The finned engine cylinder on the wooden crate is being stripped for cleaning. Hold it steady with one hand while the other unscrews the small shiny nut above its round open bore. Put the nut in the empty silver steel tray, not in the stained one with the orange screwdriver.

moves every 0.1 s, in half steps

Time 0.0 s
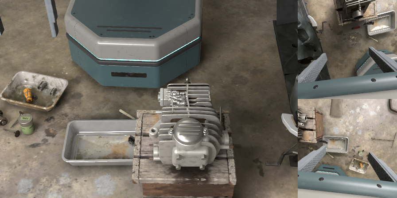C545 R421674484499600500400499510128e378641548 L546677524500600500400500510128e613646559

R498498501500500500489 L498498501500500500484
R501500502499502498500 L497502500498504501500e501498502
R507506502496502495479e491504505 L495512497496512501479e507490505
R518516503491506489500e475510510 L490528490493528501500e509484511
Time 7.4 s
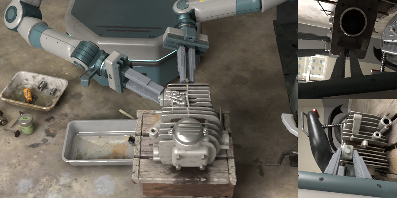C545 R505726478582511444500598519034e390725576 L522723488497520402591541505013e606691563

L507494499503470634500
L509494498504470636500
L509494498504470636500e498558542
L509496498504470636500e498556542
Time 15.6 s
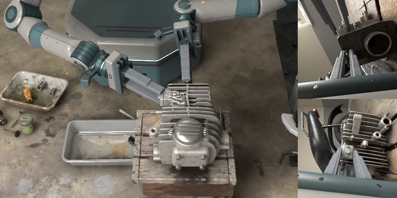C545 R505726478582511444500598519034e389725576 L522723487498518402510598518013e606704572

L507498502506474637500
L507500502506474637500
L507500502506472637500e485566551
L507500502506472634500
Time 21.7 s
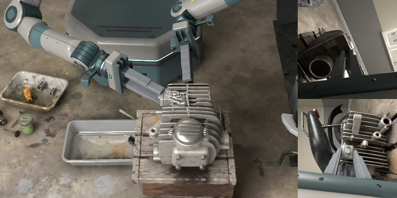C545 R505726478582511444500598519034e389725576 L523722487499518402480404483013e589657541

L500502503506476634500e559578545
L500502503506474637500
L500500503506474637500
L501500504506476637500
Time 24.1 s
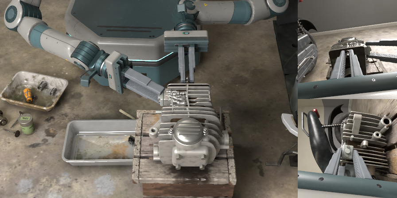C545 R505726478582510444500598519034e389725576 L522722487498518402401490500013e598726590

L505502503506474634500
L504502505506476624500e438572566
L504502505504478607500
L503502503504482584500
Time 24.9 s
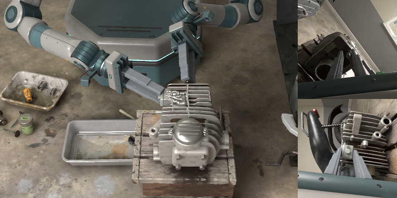C545 R505726478582511444500598519034e390725576 L523723488499519402450415485024e583743605

L500498500499502493500
L500498500499508454500
L500498500497516410500e558448451
L500498500495522380500
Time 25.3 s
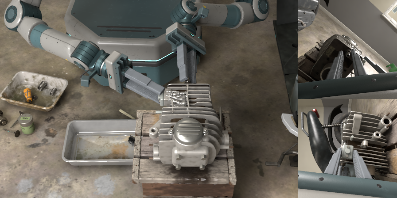C545 R505726478582511444500598519034e390725576 L522722488499518402424436489024e587739602

L501498502495526367500e574420430
L501498502497526366500
L501498502496526364500e553422432
L500500500496526364500
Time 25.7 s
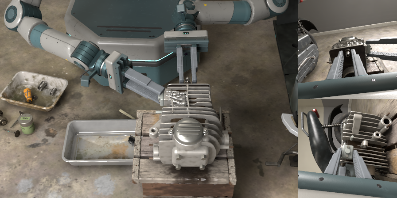C545 R505726478582511444500598519034e389725576 L522723488499518402401512504024e598726590

L500498500496524364500e534426437
L500498500497524366500
L500498500497524366500
L500498500496526364500e517434448
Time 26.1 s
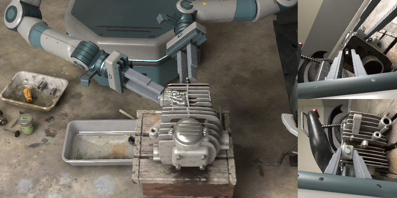C545 R505726478582511444500598519034e389725576 L522723488499518402442580515024e604714580

L498498501496526364500
L500498500496526364500
L500498500496524364500e506438454
L501498502496524364500
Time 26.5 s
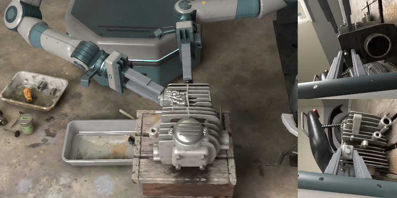C545 R505726478582511444500598519034e389725576 L523723488498518402512598517024e606703572

L500498500496524364500
L500498500497524366500e498440456
L502498499496526364500
L502498499496526364500
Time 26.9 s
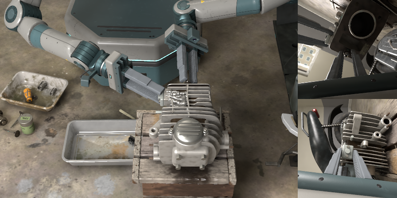C545 R505726478582511444500598519034e389725576 L523723488498518402587548507024e606693564

L500498500496524364500e488438456
L497498500496524364500
L497498500496524364500
L498498501496524364500e473436455
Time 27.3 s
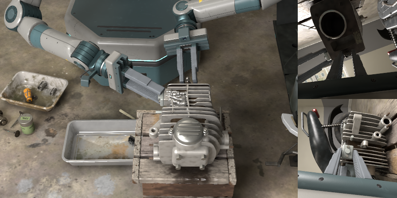C545 R505726478582511444500598519034e389725576 L523723487498518402595469493024e604682557

L498498501496524364500
L498498501496524364500
L500500500497524363500e461430455
L500498500498524365500
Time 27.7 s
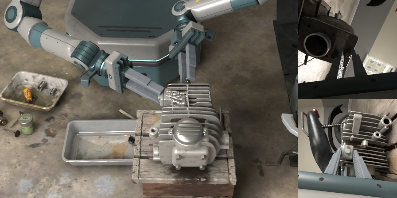C545 R505726478582511444500598519034e390725576 L523723487498518402539410483024e598671549

L500496500497524366500e447420453
L500496500497522379500
L499496498496520393500
L500498497497514417500
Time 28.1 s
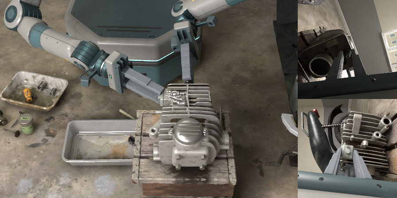C545 R505726478582511444500598519034e389725576 L523723487498518402475405483024e590658542

L499498498499510442500
L500498500499504467500
hold
hold
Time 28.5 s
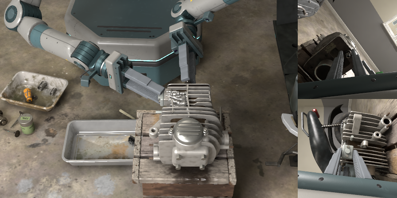C545 R505726478582511444500598519034e389725576 L523722487498518402449415485024e585654539

L498498501500500500476
hold
hold
L501502502
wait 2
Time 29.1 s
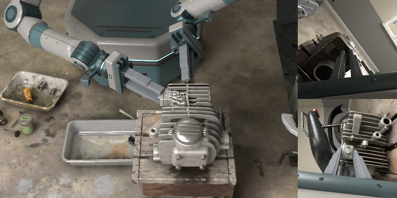C545 R505726478582511444500598519034e389725576 L522722487498518402449415486013e585654539

L501502502504492546500
L501502502506482590500e548550528
L501502502507476623500
L501502502506476631500
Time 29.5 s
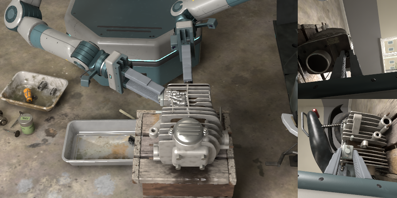C545 R505726478582511444500598519034e389725576 L523722487499519402500402481013e591660543

L500500503503476634500
L500500503503474634500e549576545
L501498504504474636500
L501498504504476636500
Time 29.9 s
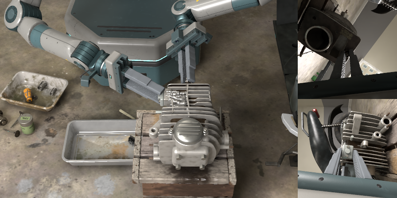C545 R505726478582511444500598519034e389725576 L523723487498519402573433486013e600674551

L503498503503476634500e528566544
L503496503503474634500
L503496503504474636500
L501496502504474636500e516562541
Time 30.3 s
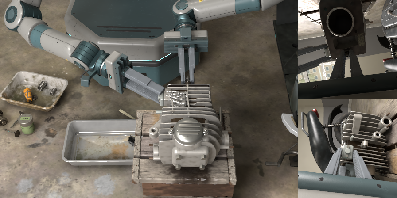C545 R505726478582511444500598519034e390725576 L522723487498519402600497497013e604685559

L503496503503474634500
L503496503503474634500
L504498502503474634500e506558542
L504498502504472636500
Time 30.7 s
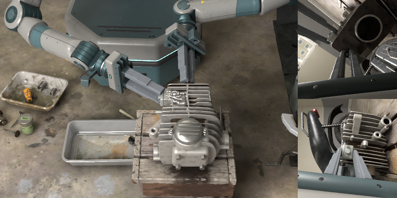C545 R505726478582511444500598519034e390725576 L522723487497518402570570511013e606695566

L504498502506472634500
L505500503506474634500e499560547
L507500502505474633500
L507500502506472634500e494558546
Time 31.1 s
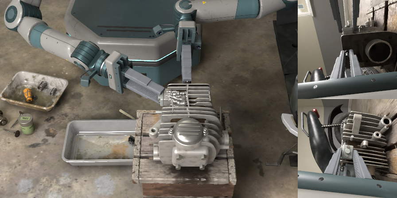C545 R505726478582511444500598519034e389725576 L522723487497518402486597518013e606705574

L507502502506472634500
L505502503506472634500e485562548
L505502503506472634500
L505502503506472634500e476566553
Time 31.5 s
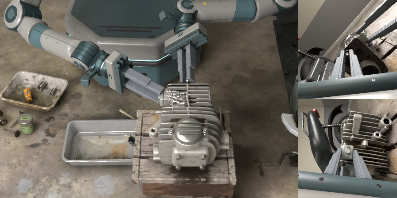C545 R505726478582511444500598519034e389725576 L522722487498518402417555512013e603716582

L505504503506474634500
L503504503506474634500
L503504503506474634500e454576563
L503502503506474634500
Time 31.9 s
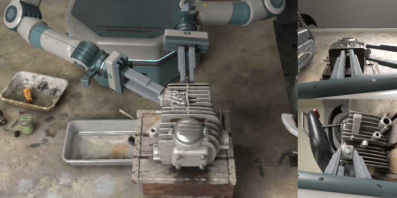C545 R505726478582510444500598518034e389725576 L522722487498518402403478498013e597728592

L503502503506474634500e438574566
R500500500 L501502502506474634500
L501502502506474634500e411574572
L500500503506474634500
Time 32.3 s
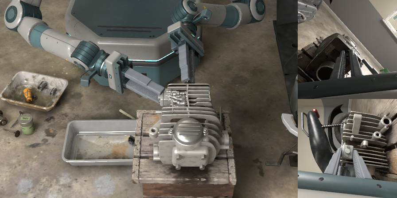C545 R505726478582511444500598519034e390725576 L522722487498518402450415485013e584741603

L501502504506474634500e387568574
L498502504504474636500
L501500504504474636500e375550565
L501500504504476628500e413530545
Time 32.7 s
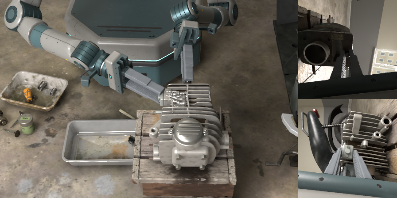C545 R505726478582511444500598519034e390725576 L523722488498519402530406481013e563752615

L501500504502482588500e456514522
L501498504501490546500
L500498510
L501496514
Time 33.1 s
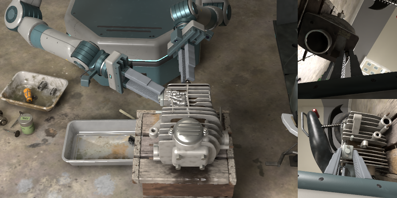C545 R505726478582511444500598519034e390725576 L523722489499519402557419484013e558754618

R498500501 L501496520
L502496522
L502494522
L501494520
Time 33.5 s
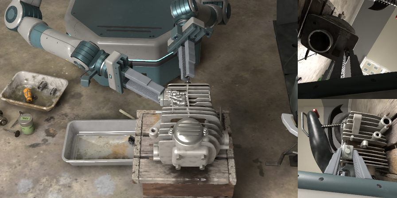C545 R505726478582511444500598519034e390725576 L523722492499519402557419484014e558755621

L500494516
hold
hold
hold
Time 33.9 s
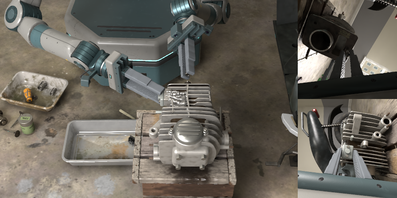C545 R505726478582511444500598519034e390725576 L523722494499519402557419484014e558755622

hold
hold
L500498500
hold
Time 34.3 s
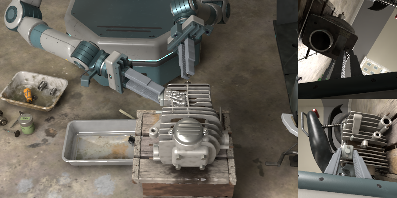C545 R505726478582511444500598519034e390725576 L523722494499519402557419484013e558755622

R498500501498500501514
R498500501498500501512
R498498501500500500510 L498500504500502500500
R500496503 L490500513499504496500
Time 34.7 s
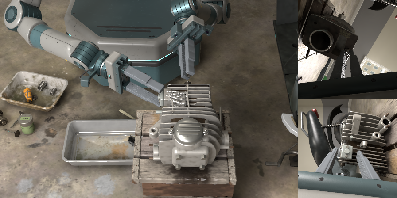C545 R504727478582511444499598519057e389725576 L523722494498519402556419484013e558755622

R498496504 L480500526500508490500e523496512
R491496508 L465506539499516483500e541492516
R481494515499500498506 L451512550499526473500
R466492528 L436530552498536460500
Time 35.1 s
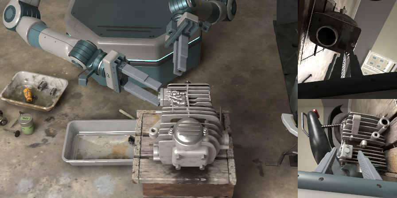C545 R502726479582511444500598519063e388725577 L516723500490519402544413479013e563754625

R450488543500500500504 L426544552498546450500
R432482553 L417556547499552442500e610458467
R423476560498500501504 L412566543499556439500e609448440
R412468563 L408572539500558436500
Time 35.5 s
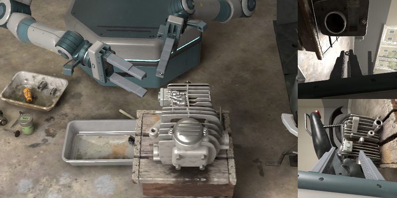C545 R490724488582512443499598519071e378728585 L501733508469526408504404472013e580748622

R405464567499500498504 L408578539501560435500
R402458567 L409582537501560432500
R404460565e396460556 L411588533501560432500e536442383
R419464558500498500500e407458547 L420596529501560432500e521440377
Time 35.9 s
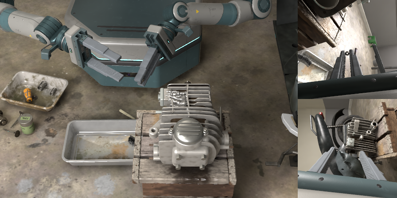C545 R473717499581511443500598519075e362726596 L485748514453542422457412478013e590739606

R435470550 L431602523500560433500e509440377
R459480536 L438606519500560433500
R478488520499498498504 L440608515501560432500
L439608516501560432500
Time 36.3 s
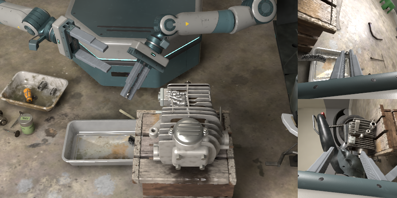C545 R466714505582511444500598518079e352721602 L473767517450562440422437500013e589731587

R498496504500500500497 L439608516501560432500
R500498503500500500500 L440606518501560432500e411462390
L444604517500558433500e396462397
L447602514500556436500
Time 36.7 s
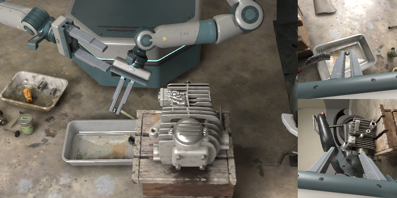C545 R466714505582511444500598519076e351720602 L463786520461581457409472531013e575725568

L450602512501552440500
L458600508501544450500
L468598502501532463500
L476596496500520477500e421512495
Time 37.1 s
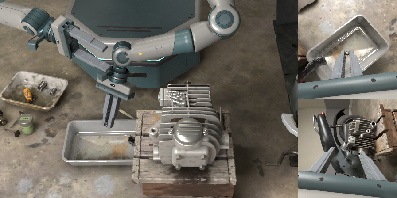C545 R466714505582511444500598519076e351720602 L456804521476591466415498553013e555722558

L478594489e437520508
L481588487499504496500
L484580487
L489568493
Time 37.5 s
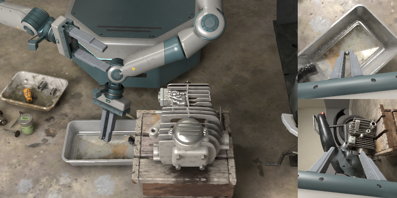C545 R466714505582511444500598519076e351720602 L452820518478592466417500556013e545726560

L493554498
L497536500
L500524500
L500514500
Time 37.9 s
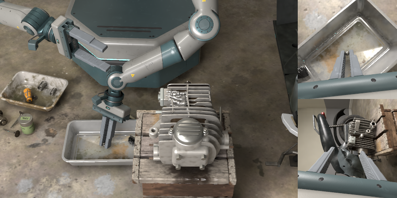C545 R466714505582511444500598519076e351720602 L452827518478591466417500556013e541729563

hold
L500502500
hold
hold
L500498500500500500515
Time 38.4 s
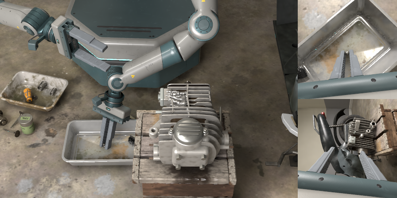C545 R466714505582511444500598518076e351720602 L452828518478591466417500556013e540730563

hold
hold
hold
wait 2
L500496500500500500504
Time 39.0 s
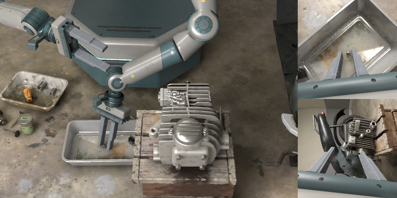C545 R466714505582511444500598518076e351720602 L452828518478591466417500556028e540729563

L500488503
L501476504500500500508
L503456507e520486486
L508436509500500500510e530478480
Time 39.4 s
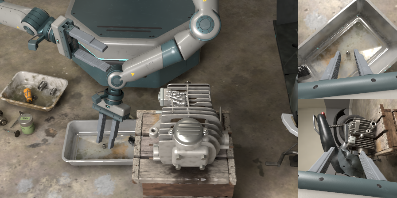C545 R466714505582511444500598518076e351720602 L452824519478591466417500556040e542729562

L511414514e541472474
L515398521500500500509e547470475
L521388526e551466474
L524384530500500500505e551464474
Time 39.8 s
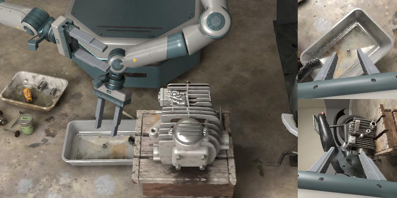C545 R466714505582511444500598518076e351720602 L454808522478591466417501556059e550723558

L523396528e541468477
L515412521e528472480
L509442514
L503466507
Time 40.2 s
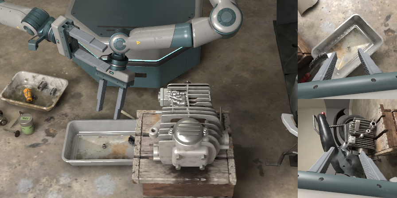C545 R466714505582511444500598518076e351720602 L457792526478591466417501556064e556718555

L501486504
hold
hold
hold
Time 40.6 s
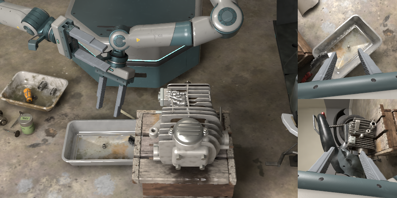C545 R466714505582511444500598518076e351720602 L457791526478591466417501556064e556718554

hold
hold
hold
hold
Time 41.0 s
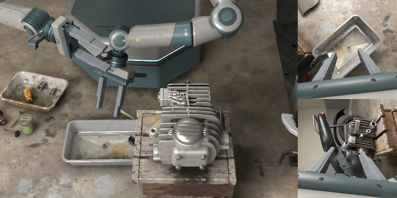C545 R466714505582511444500598519076e351720602 L457791526478591466417501556064e556718554

hold
hold
hold
hold
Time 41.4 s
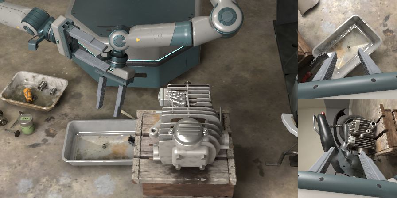C545 R466714505582511444500598519076e351720602 L457791526478591466417501556064e556718554

done
